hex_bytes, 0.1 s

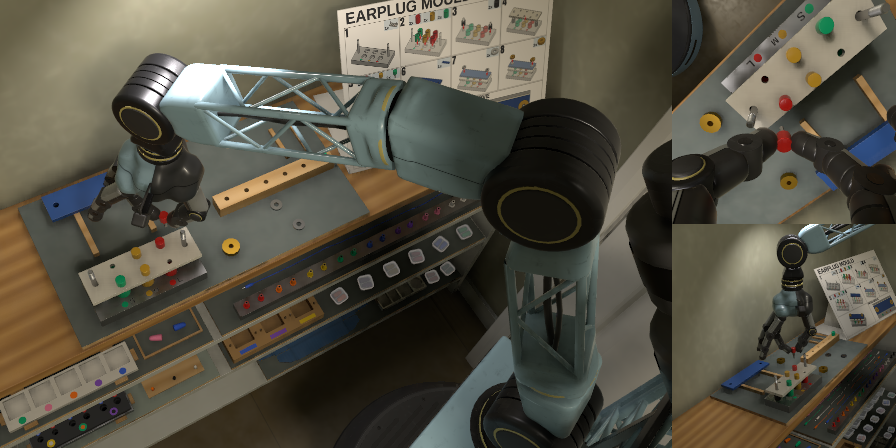R -145 976 564, -6 100 1, -97 -6 22, 9, tips 0 -17 175, 30 95 176, 0 15 178, -30 95 176. Camera 1108, 11 86 50, 99 -12 0

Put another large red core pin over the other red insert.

89C7A581D800800800FFF800800800800800800800800800800800800
